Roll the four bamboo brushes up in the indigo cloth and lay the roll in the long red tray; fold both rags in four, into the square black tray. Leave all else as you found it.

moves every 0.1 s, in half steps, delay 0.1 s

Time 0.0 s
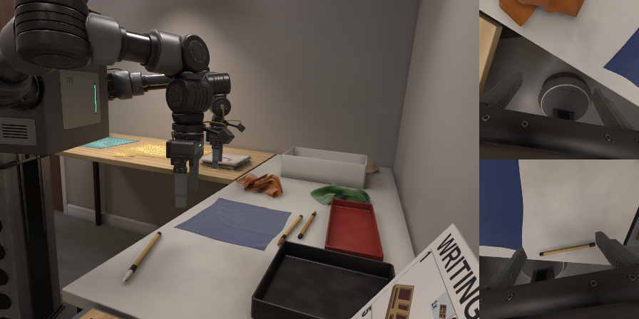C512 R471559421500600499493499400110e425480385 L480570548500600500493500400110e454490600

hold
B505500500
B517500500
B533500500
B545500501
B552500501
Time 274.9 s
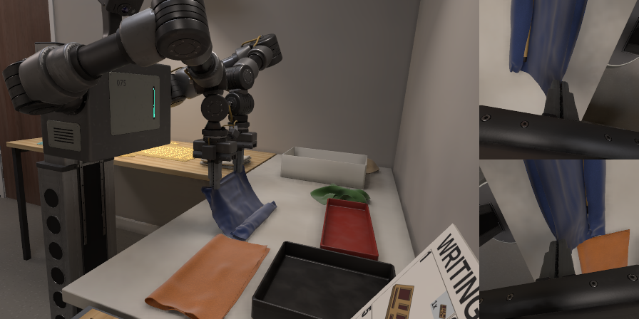C512 R486565462503600498593496462002e468470411 L502564505503600499407503537002e519464556

R544478482501500503500e492486493 L549474481501500503500
R546480481501500503500e496492495 L550478479501500503500
R549484481e497492498 L551484482501500503500
R550490479502500501500 L551490482502500501500
R549496481 L550496479
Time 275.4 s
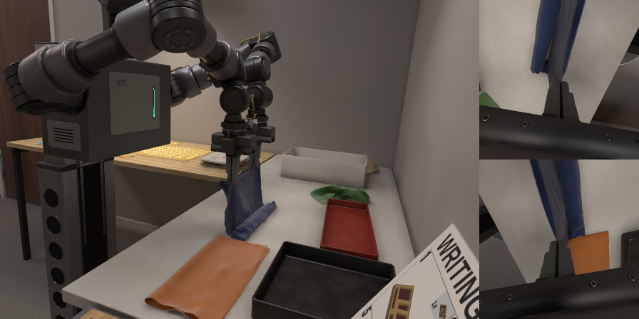C512 R499560458501600499593499462002e467468410 L515558500500600500407500538002e519463556

R547502480 L548502478
R547506480 L550508479
R547508480 L550512479
R547510480 L550512479
R545514480 L547514480e502510473
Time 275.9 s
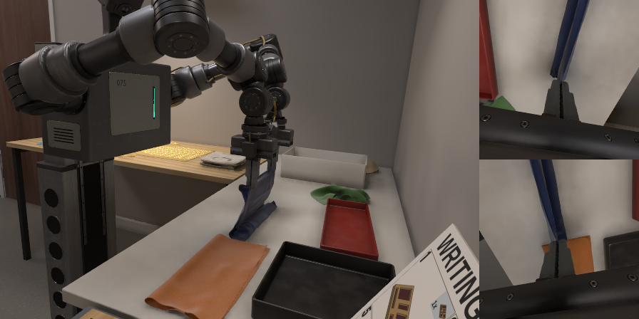C512 R511562452501600499593499462002e469471412 L528560494500600501407500538002e520466550

R544520482 L546520478
R544528482 L546526478
R544534482 L546534481
R540538484 L544540485
R532534486 L536538487
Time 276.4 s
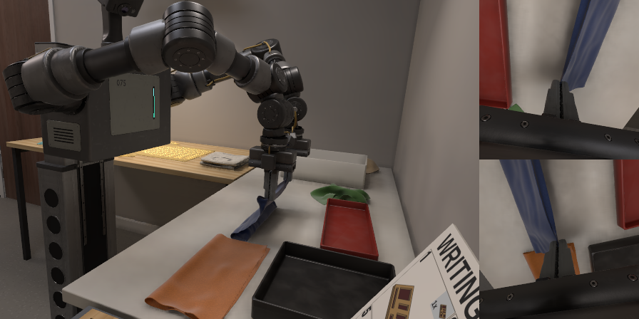C512 R523570448501600500593499462002e473478417 L540568489500600501407500538002e522472543

R523526488 L526528488
R511512493 L513514494
R503504499 L503504499
hold
hold
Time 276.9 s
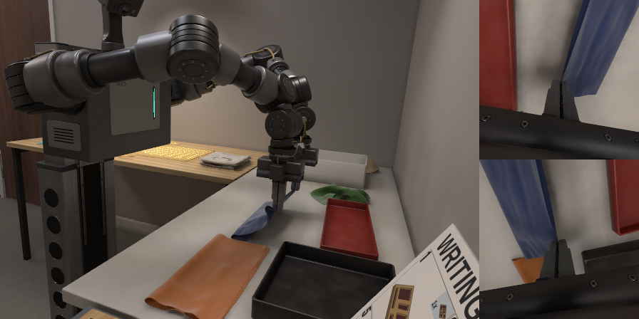C512 R526573446501600499593499462002e474481419 L544572488501600500407500538002e522476540

hold
R504508498 L505508496
R508516495 L510518495
R513524494 L515526495
R516526493 L518528494
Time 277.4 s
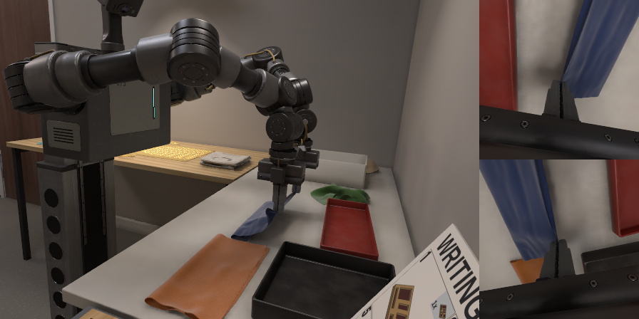C512 R527576445501600500593499462002e475484419 L546575487500600500407500538002e523478538

R513528494 L515530495
R509526496 L511530497
R505526499e504512512 L505528499
R503526499e504512509 L503526499e507532497
R500524500 L503526499e505528499
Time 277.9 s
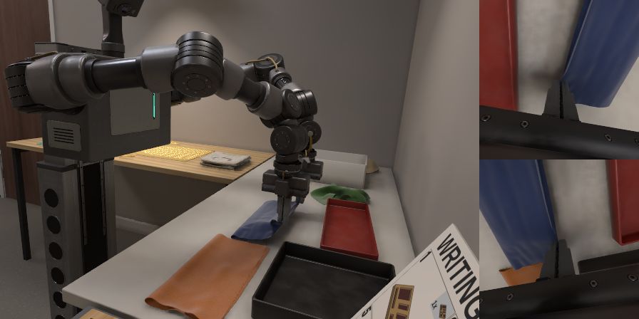C512 R530583445501600499593499462002e476489422 L548583486501600500407500538002e524485536

R498524499 L503528499
R499522497 L501524498
R498520499 L500520500
R496518502 L497518501
R495516504 L493516503
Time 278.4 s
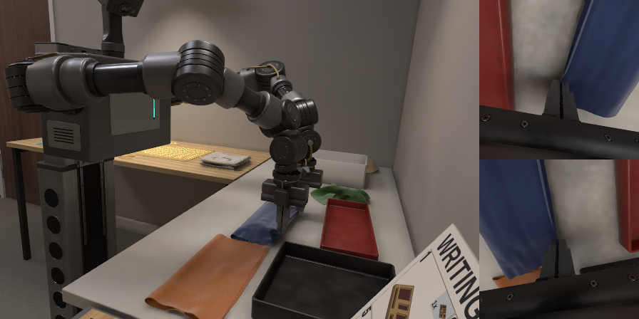C512 R530589445501600499593499462002e476493422 L548589486501600500407500538002e525490535

R492514505 L490514505
R490512505 L488512504
R488512504 L488512504
R488508504 L491508504
R493504503 L493504503
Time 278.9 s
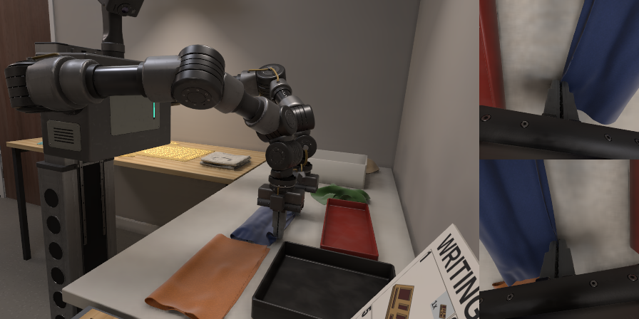C512 R527592446501600499593499462002e476494421 L546592487501600500407500538002e525492537

hold
hold
hold
R501500498500502500514 L501500498500500500514
R502500497500502500507 L503500499500500500508
R502500497498502499500 L503500499
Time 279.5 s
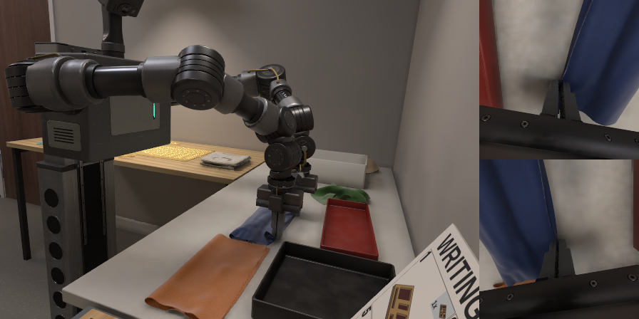C512 R527593446501600499592499461016e476495421 L546592487501600500407500537010e525492537

R502500497499500497504 L501500498499500497500
R502498497499500497500 L502500497499500497504
R503498495499502497510 L505498496499500497508
R504498493498502496500 L505500496
R505500491498502496500 L505500496498500499503
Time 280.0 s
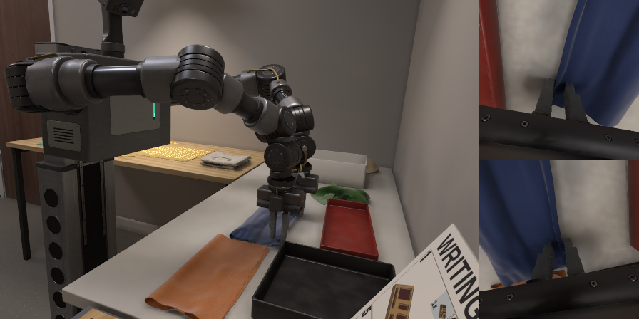C512 R528592444504600498592496461018e476494420 L547592486502600500407502537017e525492537

R508498491499502497500 L509498494498500499500
R510496492499504497500 L513494494
R512492491 L513492494
R510488492500502500505 L510488495501500498505
R501480494500502500500 L504482498
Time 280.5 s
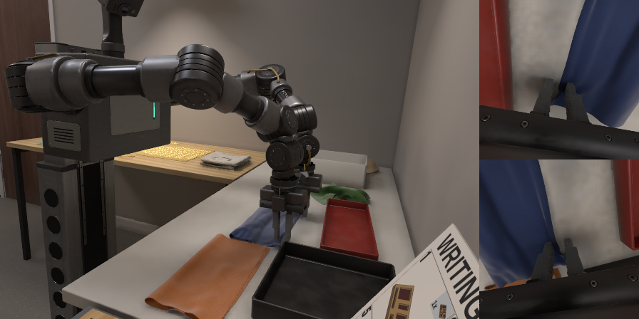C512 R530591442505600497591494458021e476494419 L549591485503600499407503537025e525492535

R495472497500504500500 L497474498500500500500
R489464498500504500500 L490466501501500503500
R486458501500504500500 L489462503502500504504
R484458500500504500500 L488468504502500504500
R484464500500504500500 L486476503501500503500
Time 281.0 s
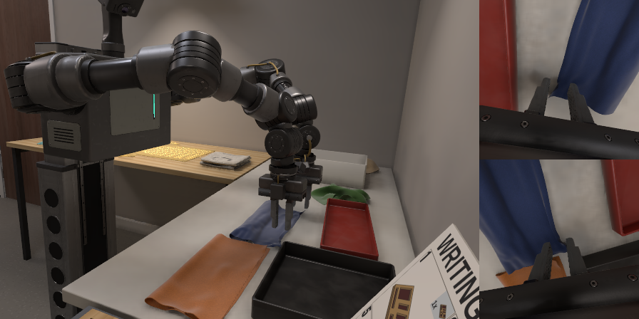C512 R528582442505600497589494455023e474487416 L548583485501600500407501538029e524486536

R481472496500506500500 L482486503
R480478490502510501500 L481492500
R477482484502514501500 L479496497
R473486475502516501500e486482466 L475496494500500500504
R470488468502520501500 L472496492
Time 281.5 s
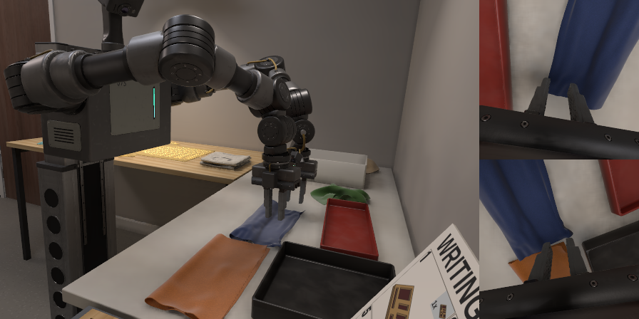C512 R522576438505600497584494447023e471482409 L542581485501600500407501538029e524484538

R469484463501524503504 L467498492
R465486458502526504500 L464500490e497494493
R464486455503526502500 L462498489e497494493
R461488448502528501500 L462498489e496494491
R459488447501530503500 L462500486
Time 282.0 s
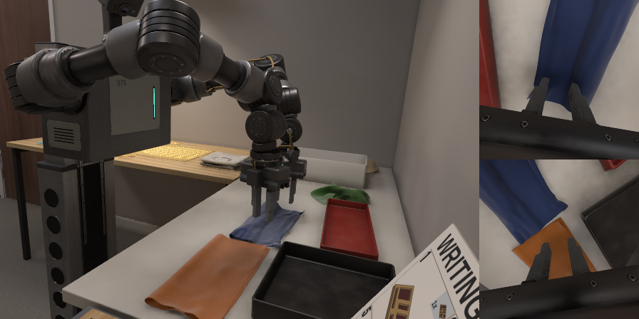C512 R513572427503600498570496428027e465479395 L533580482501600500407501537033e524483537

R459490447502532504500 L463500487499500502503
R459494447501532503500 L463500487
R459494447501532503500 L466500487502500501496
R460494450501532503500e463496452 L467500485502500501497
R464496451502532501500e463494457 L471498487500500500500
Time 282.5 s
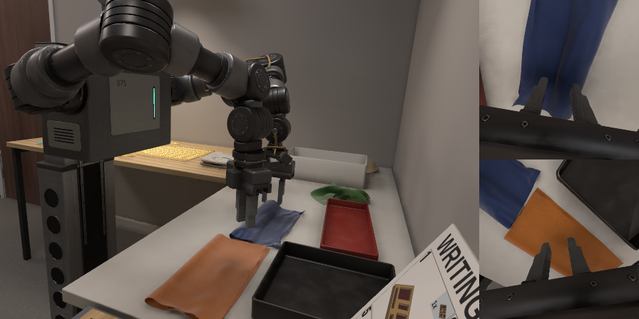C512 R502570413501600499546499411027e455479381 L524580478500600501407500537032e523483533

R468498453502530501504 L474498489
R470500456499528502500 L480498490
R469502455499528502500 L482500491
R467504454500530500500 L485502493
R466506452500534500500 L490506494
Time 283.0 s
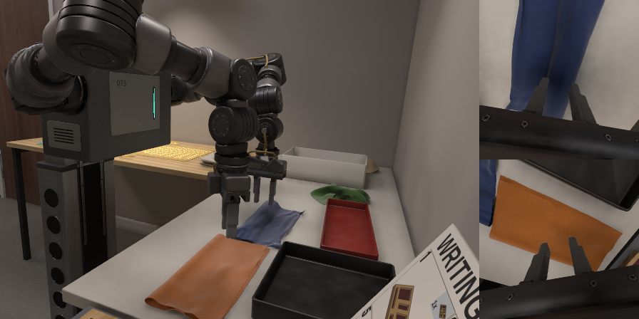C512 R493571401500600499520499402031e446480370 L519580476500600500407500537033e522483531

R467508450500534500500 L491510495
R467512450500534500500 L493512496
R467512450500534500500 L495512497
R467512450500534500500e460508469 L495510497
R470512454500532500500e463506473 L497506498
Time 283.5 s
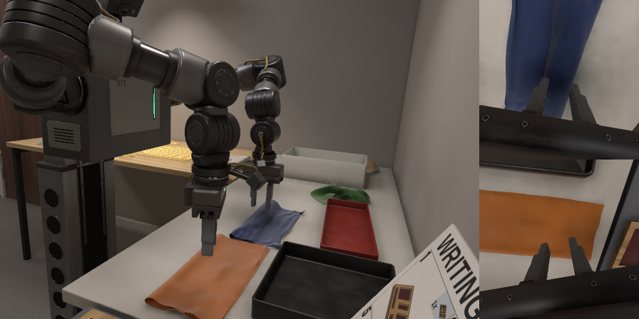C512 R484574388500600499488499401031e435483360 L517583475500600500407500537033e522485529

R472510457500530500504
R474508461500526500500
R478506466500524500500
R482506473500520500500
R486506477500516500500
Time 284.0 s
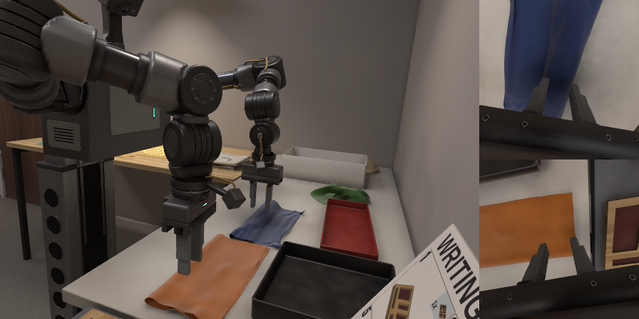C512 R478576378500600500465500406035e427485355 L517583475500600500407500537033e522485529

hold
R498502496
hold
R500500500499500502503
hold
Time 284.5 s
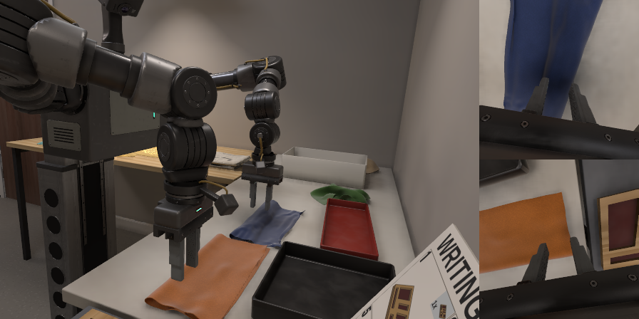C512 R477576376499600499462499407035e426486354 L517583475500600500407500537033e522485529

hold
R499500502500500500497 L499508502
L499516502
L499522502
L500524500
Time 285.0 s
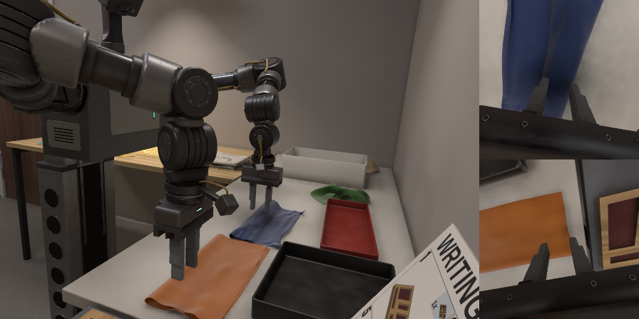C512 R477576377499600499462499407033e426486354 L516586475500600500407500537033e522487529

L502522501
L499518502
R500498500 L499510502
hold
hold
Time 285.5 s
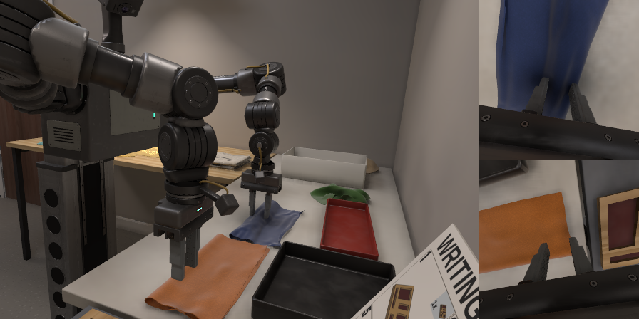C512 R477576377499600499462499407033e426486354 L516590475500600500407500537033e523490528

L500500500500500500497
hold
R500500500
hold
hold
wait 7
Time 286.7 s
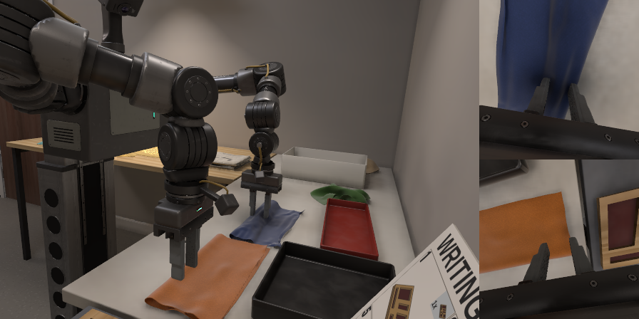C512 R477576376499600499462499407033e426486354 L517590475500600501407500537031e523490528

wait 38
L500500500500500500496
hold
hold
hold
hold
hold
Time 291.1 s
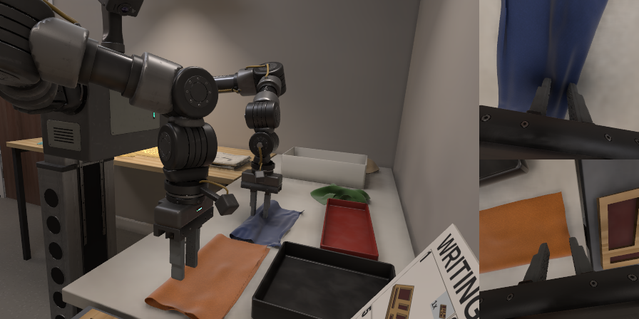C512 R477576376499600499462499407033e426486354 L517590475500600501407500537027e523490528

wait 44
L500500500500500500496
hold
hold
hold
L500500500500500500497
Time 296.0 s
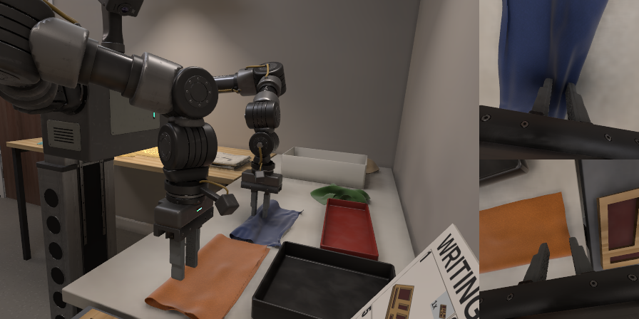C512 R477576376499600499462499407033e426486354 L517590475500600501407500537023e523490528

L500500500500500500497
L500500500500500500497
hold
L499500502500500500497
hold
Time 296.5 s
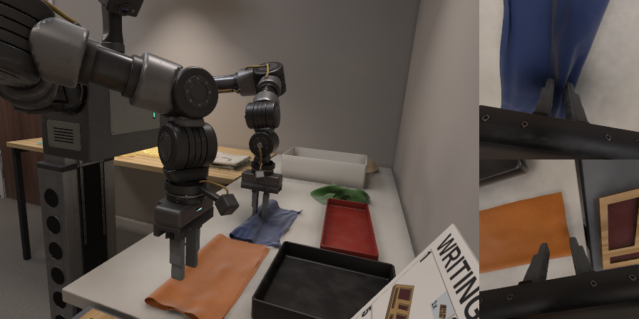C512 R477576376499600499462499407033e426486354 L517590475500600501407500537016e523490528

hold
L500502500500500500496
hold
L500502500500502500504
hold
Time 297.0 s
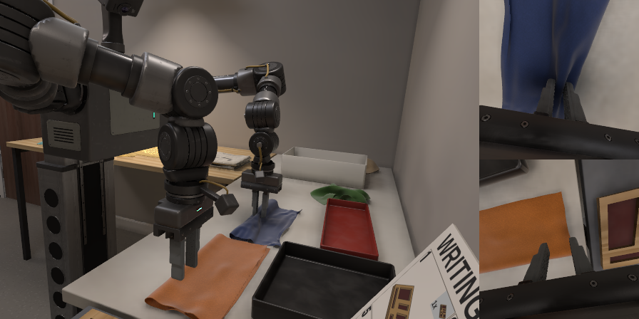C512 R477576376499600499462499407033e426486354 L517590475500600501407500538015e523490528

hold
L500502500500500500490
hold
hold
hold
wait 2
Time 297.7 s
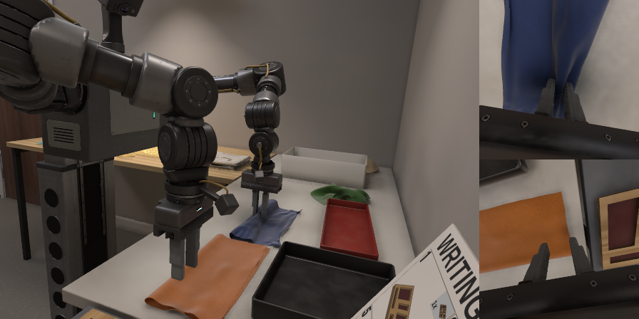C512 R477576376499600499462499407033e426486354 L517590475501600501408500538015e522490528

L499500502
L502496501499498502500
L502494501
L504492500
L504490500
L504488500
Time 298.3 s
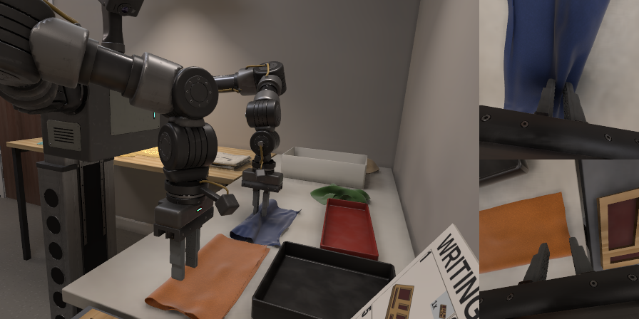C512 R477576376499600499462499407033e426486354 L517588475500600500407500537014e523489529

L504486500501498498500
L504484500
L504480500
L504476500e496478502
L504472500e497478505
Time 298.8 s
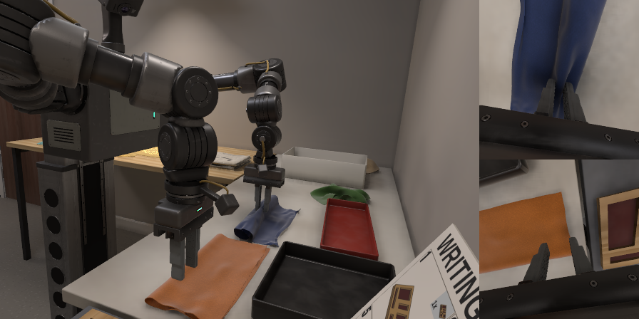C512 R477576376499600499462499407033e426486354 L519584475501600501407500537014e522486530

L505472499500498500500e497478505
L507474500e497480505
L510474499
L512476500
L516476500499498502500
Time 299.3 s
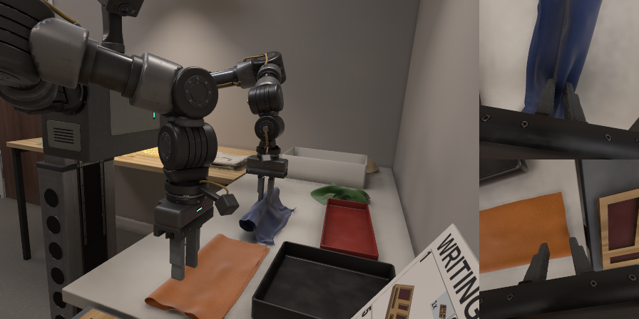C512 R477576376499600499462499407033e426486354 L521577475501600501407500536014e521481531

L523476500
L528478500500498500500
L531478500
L533476499
L537476501
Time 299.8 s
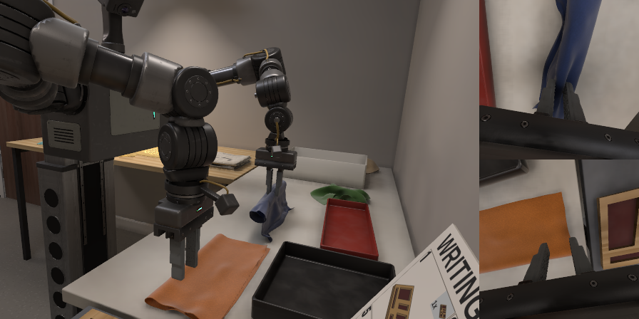C512 R477576376499600499462499407033e426486354 L527571475500600500406500535014e521477532

L538476502
L534480502
L529482501501498498500
L525484501
L519488500
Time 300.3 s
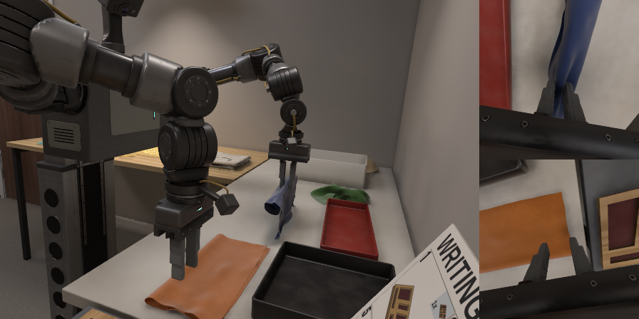C512 R477576376499600499462499407033e426486354 L536566475500600501406500534014e520475531

L512494500
hold
hold
hold
hold
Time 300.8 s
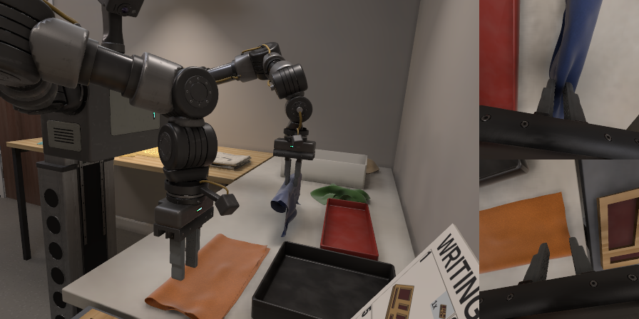C512 R477576376499600499462499407033e426486354 L538565475501600501406500534014e520475531

hold
L499500502499500502500
hold
hold
L498498499
hold
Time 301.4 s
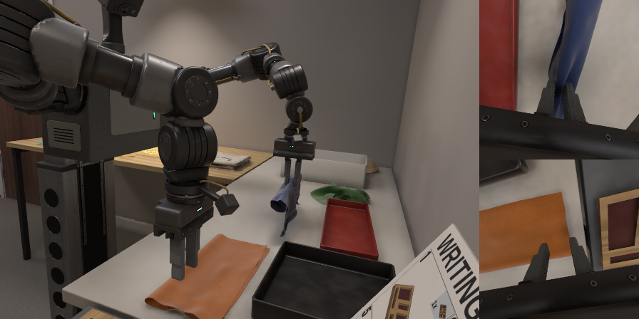C512 R477576376499600499462499407033e426486354 L538565475500600500406500534014e520475531

hold
hold
R502500501 L501500503
R503500502 L502500504 B500500498
R504500505 L501500505 B500500496
R504500505500498500500 L500500507500498500500 B500500493
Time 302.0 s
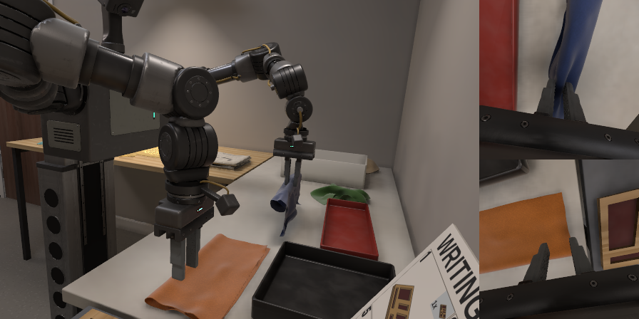C512 R477576376499600499462499408033e426486354 L538565475500600500406500534014e520475531

R507500504 L501498510 B500500490
R510498506500498500500 L502498513500498500500 B500500487
R514498511500496500500 L502498515500496500500 B500500485
R520500514500494500500 L504500524500494500500e503492518 B500500483
R525500517500494500500 L506500529500494500500 B500500482
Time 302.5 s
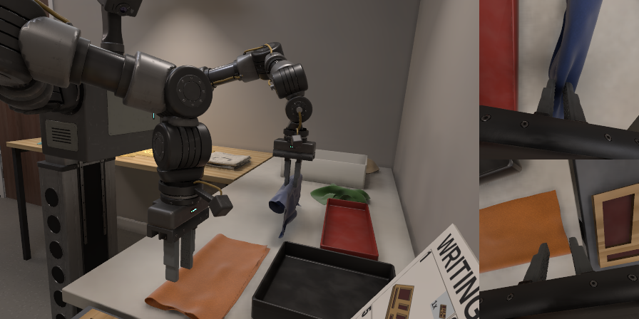C512 R474576375499600499460499408033e422486355 L537565472500600500407500536014e522474529

R528500519500494500500 L505500534500494500500 B500500480
R532500521500494500500 L508498537500494500500 B500500479
R533500522501492498500e533494520 L508498540500492500500 B500500478
R537498524501492498500 L509498543500492500500 B500500477
R538498525498492499500 L509500543502492501500 B500500476
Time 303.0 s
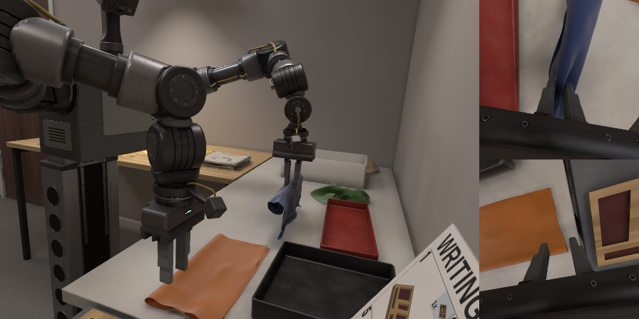C512 R473577374499600500459499409033e419485357 L537565470500600500407500537014e527474528

R540500527498492499500 L510500546502492501500 B500500476
R540500527500490500500 L510500546500490500500 B500500476
R542500528500490500500 L509498547500490500500 B500500477
R542500528500490500500 L509498547500490500500 B500500478
R542500528500490500500 L511500548500490500500 B500500478
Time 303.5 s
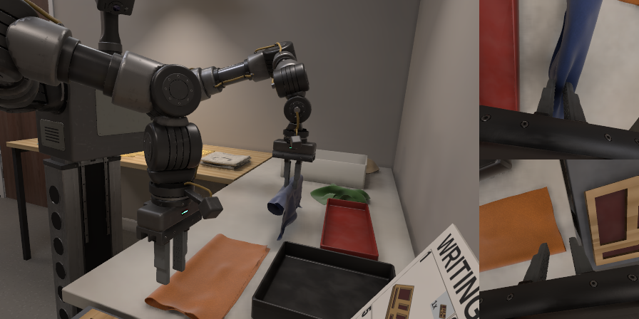C512 R472576373499600499459499409033e417485361 L537565470500600500407500537014e532474527

R538498525500492500500 L510500546500492500500 B500500480
R538498525500492500500 L509500543500492500500e506494541 B500500481
R537500524501492498500 L507498542500492500500 B500500483
R533500522501492498500 L507498539502492501500 B500500485
R529500518500494500500 L507500535502494501500 B500500488
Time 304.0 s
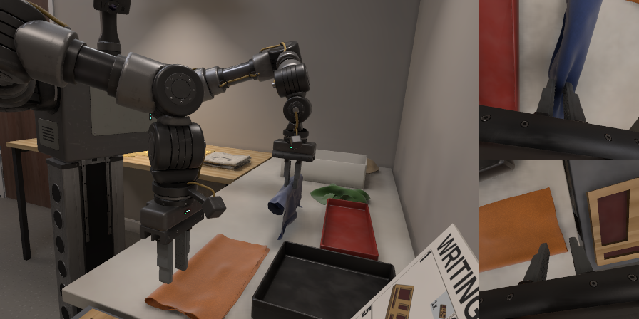C512 R473576374499600500459499409033e417486365 L537565471500600500407500537014e535473529

R527500517500494500500e529494522 L507500530500494500500 B500500490
R523500516498494499500 L505500526500494500500 B500500492
R518498513498496499500 L503500523 B500500495
R515498509 L501498517500498500500 B500500497
R512500507500498500500 L503498514500498500500
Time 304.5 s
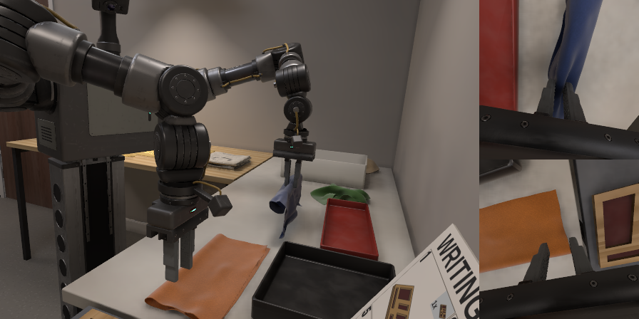C512 R475576376499600499461499408033e419485369 L538565474500600500406500535014e537474531

R509500505 L504500509500498500500
R506500506500498500500 L502500508500498500500
hold
hold
hold
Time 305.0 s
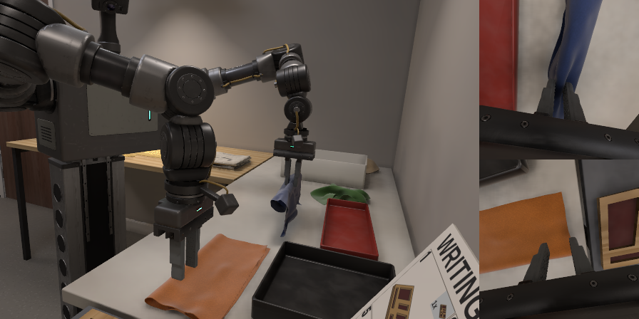C512 R477576377499600499462499408033e421485370 L538565475500600500406500534014e537474533

hold
hold
hold
hold
hold
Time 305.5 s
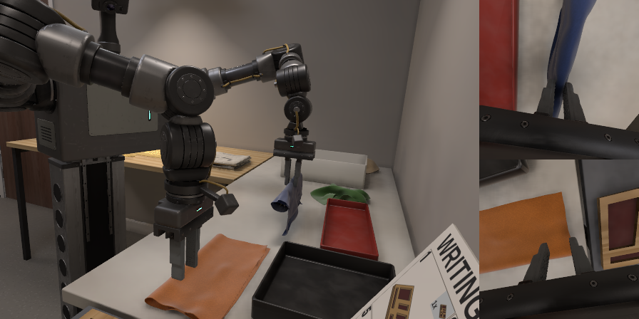C512 R477576377499600499462499408033e421485370 L538565475500600500406500534014e537474533

hold
hold
hold
hold
hold
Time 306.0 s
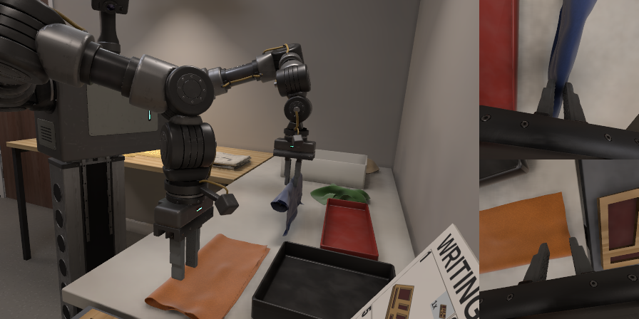C512 R477576377499600499462499408033e421485370 L538565475500600500406500534014e537474533

hold
hold
hold
hold
hold
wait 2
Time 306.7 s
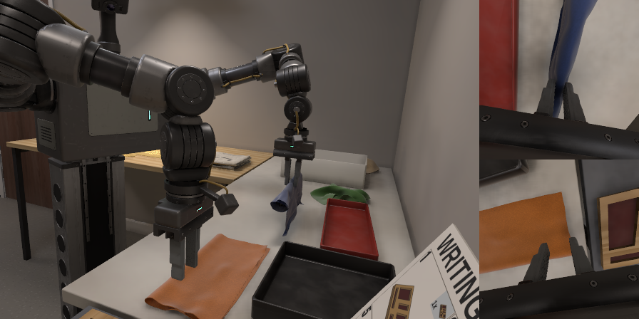C512 R477576377499600499462499408033e421485370 L538565475500600500406500534014e537474533

hold
hold
hold
hold
L510494499
L524486496500498500500
